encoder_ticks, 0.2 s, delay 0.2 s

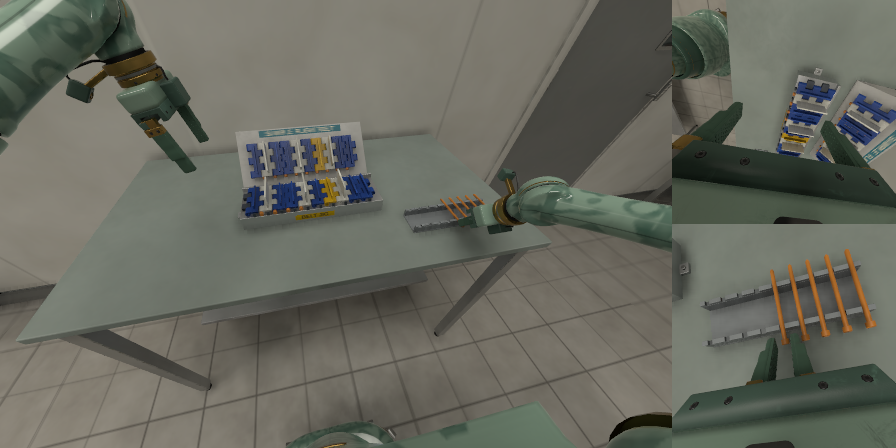R joints 77 83 -88 106 75 -48 48, 517 -462 899, 57 1 -82, 0 -100 0, 19. L joints 105 22 -70 53 141 -133 -7, 617 175 1128, 0 -21 -98, 100 0 1, 110. Torso joints 305. Base. Head -11 46. Camera 158 -16 1342, 68 -14 -72, -20 -98 0
2929,2992,1045,3251,2898,1498,2592,19,3246,2294,1251,2651,3648,536,1967,110,305,0,0,2048,1918,2569

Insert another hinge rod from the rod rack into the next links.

2902,2979,1034,3234,2856,1536,2604,19,3246,2294,1251,2652,3648,536,1967,110,305,0,0,2048,1920,2569
